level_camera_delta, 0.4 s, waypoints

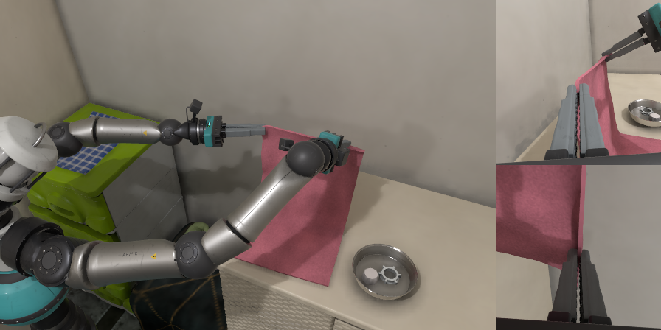R 203 597 746, 51 46 73, 26 -89 38, 3. L 8 602 829, 100 -2 -3, -3 1 -100, 2. Camera 878, -3 65 76, 100 4 0

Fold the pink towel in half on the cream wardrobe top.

R502492488500501500497 L502490492500501499498
